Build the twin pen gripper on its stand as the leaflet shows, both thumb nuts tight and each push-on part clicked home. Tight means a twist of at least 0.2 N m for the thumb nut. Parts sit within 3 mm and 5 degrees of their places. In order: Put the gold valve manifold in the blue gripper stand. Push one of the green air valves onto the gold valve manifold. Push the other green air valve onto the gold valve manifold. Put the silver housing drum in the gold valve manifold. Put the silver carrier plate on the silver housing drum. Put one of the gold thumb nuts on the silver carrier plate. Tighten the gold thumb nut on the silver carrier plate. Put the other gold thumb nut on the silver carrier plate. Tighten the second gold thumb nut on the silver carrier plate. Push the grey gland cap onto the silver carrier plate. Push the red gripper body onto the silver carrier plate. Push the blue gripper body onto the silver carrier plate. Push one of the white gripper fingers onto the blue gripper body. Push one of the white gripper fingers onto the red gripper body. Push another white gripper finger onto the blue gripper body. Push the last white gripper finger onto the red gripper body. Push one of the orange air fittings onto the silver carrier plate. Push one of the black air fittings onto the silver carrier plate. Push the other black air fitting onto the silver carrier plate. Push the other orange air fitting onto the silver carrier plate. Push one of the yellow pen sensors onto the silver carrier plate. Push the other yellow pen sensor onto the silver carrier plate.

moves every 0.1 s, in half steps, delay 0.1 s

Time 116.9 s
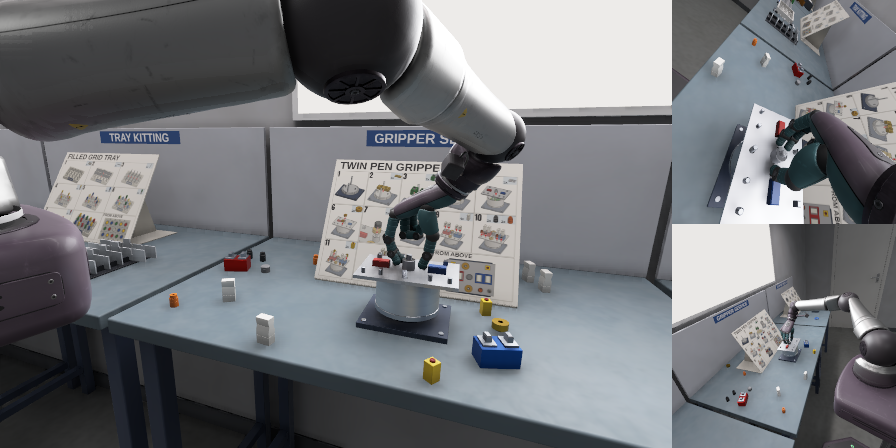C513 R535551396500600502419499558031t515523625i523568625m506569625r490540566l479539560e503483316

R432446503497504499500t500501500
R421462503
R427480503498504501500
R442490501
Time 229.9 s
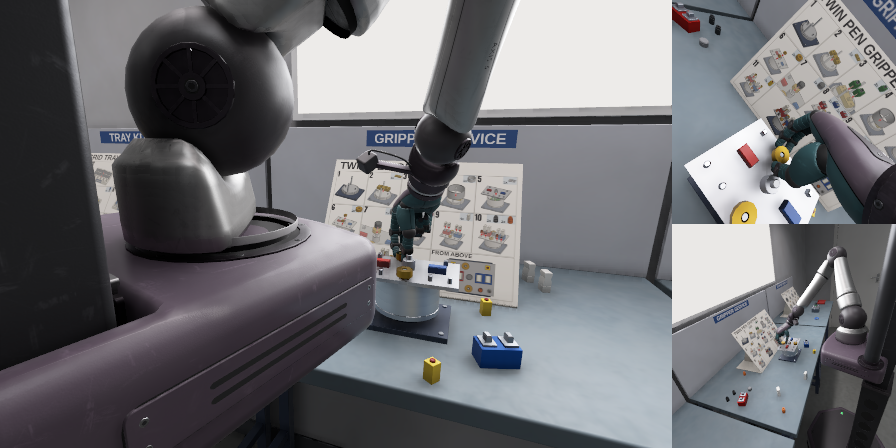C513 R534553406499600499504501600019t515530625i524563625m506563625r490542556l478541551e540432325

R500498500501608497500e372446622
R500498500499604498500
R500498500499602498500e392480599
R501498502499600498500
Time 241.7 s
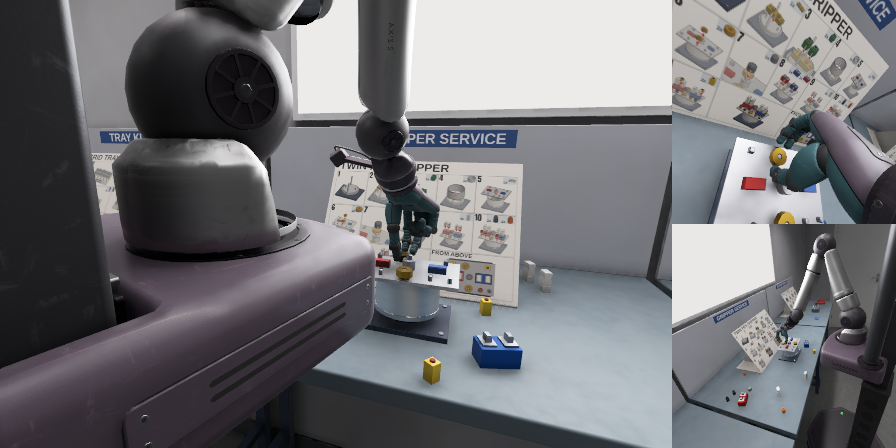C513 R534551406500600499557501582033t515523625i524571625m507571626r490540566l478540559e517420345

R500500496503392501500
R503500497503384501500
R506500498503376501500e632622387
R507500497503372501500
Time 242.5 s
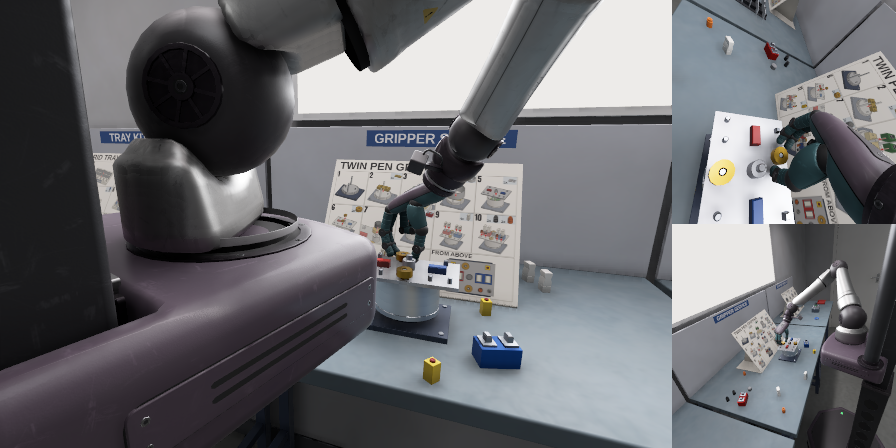C513 R534552406501600500429501570033t515523624i524571625m507571626r490540566l478540559e555451316

Ri500495500m500494500
Rt500505500i500493500m500494500
Rt500500499i500493500m500499500
Rt500502499i499498499m500497498
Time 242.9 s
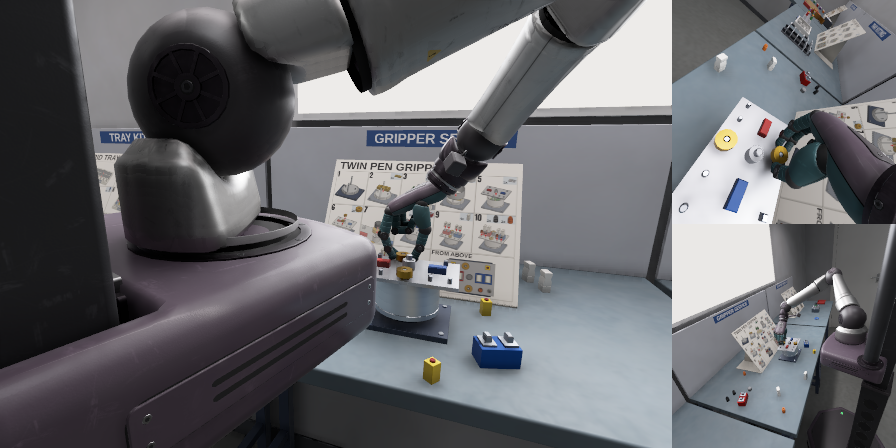C513 R535552406500600500409500541022t515528625i524565626m507565626r490540566l478540559e559458320

Rt501516495i498493497m499491496r500500499l501500499
Rt503526491i498489495m499487494r500500497l501500497
Ri498488496m499487495
R499498498r500500497
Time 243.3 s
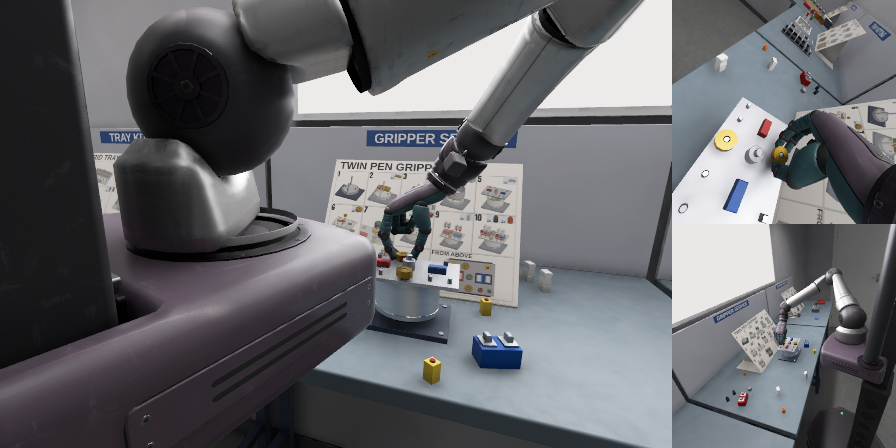C513 R534552406500600500409500541019t515530624i524564625m506563625r490540565l479540558e559459321

Rr500500497l500500498
Rl501500498
Rt502523492r500500497l501501498
Rr500501497l500501498
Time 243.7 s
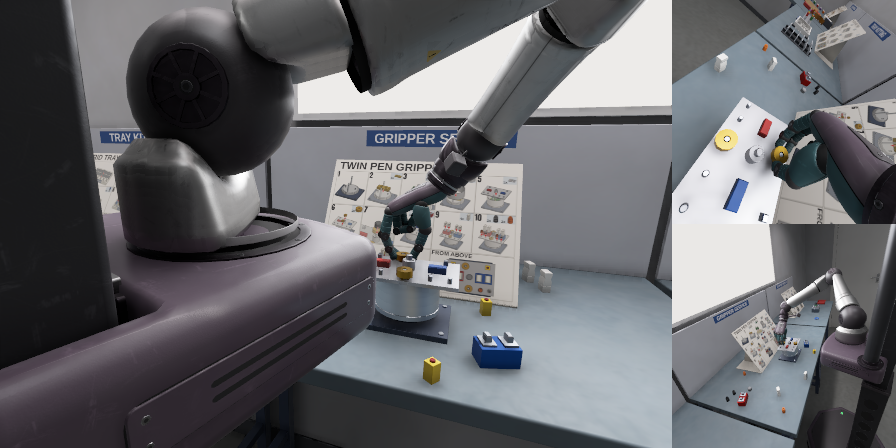C513 R535552406500600500409500541018t515530624i524564625m506563625r490540561l479540556e559459321

hold
Rr500501497l500500498
R497498499
Rr500501498l500501498
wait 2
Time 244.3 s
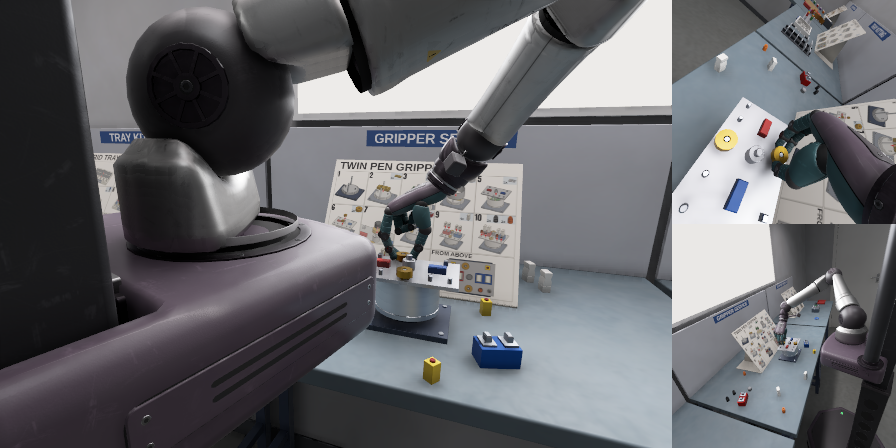C513 R535552406500600500409500541018t515530624i523564625m506563625r490541557l479541552e559459321

R497498499500522500500t501523492r500502499
R497498499500544500500
R497498499500556500500
R497498499500554500500t504525491i498488496
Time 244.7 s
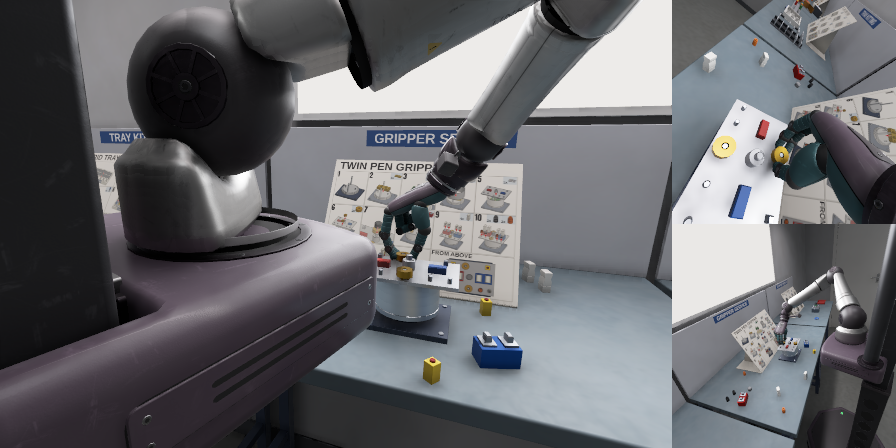C513 R534552406500600500416500554018t512530624i523563625m506563626r490543556l478542551e558457319

R500498500500546500500t507529489i498487495m499485493
R500498500500542500500t509532487i498486495m499483492
R501498502502538499500t511533486m499482492
R501498502502536499500t512533486m500482491
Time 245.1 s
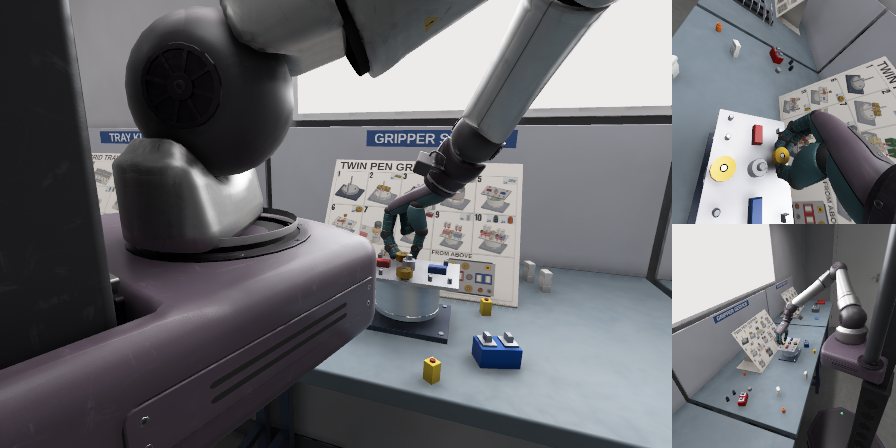C513 R534553406499600499432500573017t509531623i524561625m506564626r490543556l478542551e555451316

R501496502502536499500t514533485
R500496500500536500500
R500498500499536498500
R497498497500536500500t515532486i496484494
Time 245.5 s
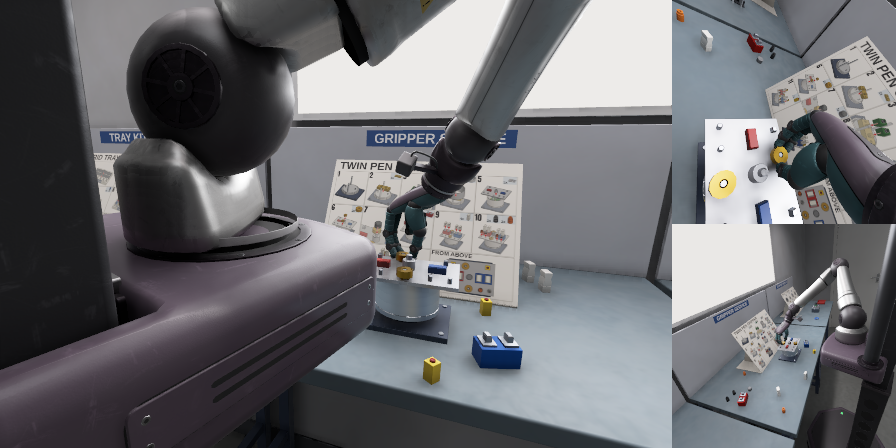C513 R535553406500600500448500586016t508532623i525562625m508563625r490543556l478542551e552446315

R497498497499536498500
R497496497500536500500
R497498497500538500500t518532485i496483493
R497498497500540500500
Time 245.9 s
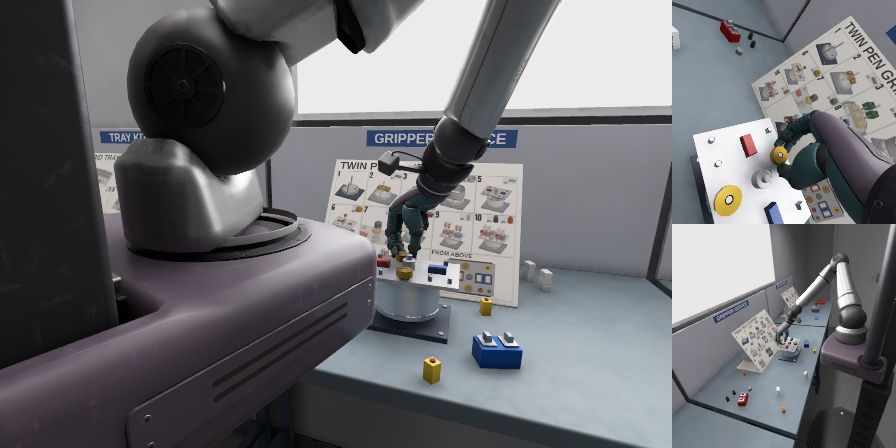C513 R535553406500600500470500595015t507532623i525562625m508563625r490543556l478542551e548440317

R497498497499544498500t520532485m497483492
R495498498499548498500
R495498498500554500500t522533485
R492496497500556500500i495481492m500488494
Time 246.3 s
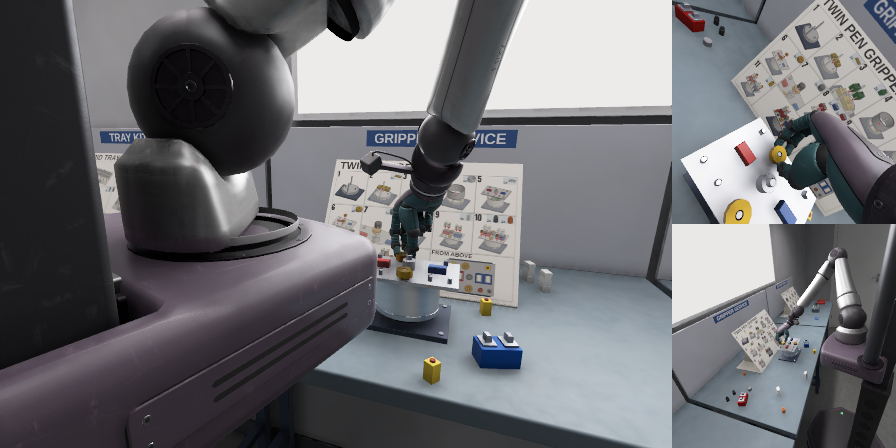C513 R536553406500600500495500600012t509533623i525563625m505557623r490543556l478542551e542433323

R488496497498542501500i495480492m500495498
Ri496478491m500497499
Rt508527488i499482494m500496499
Rt508530486i498479493m500493497
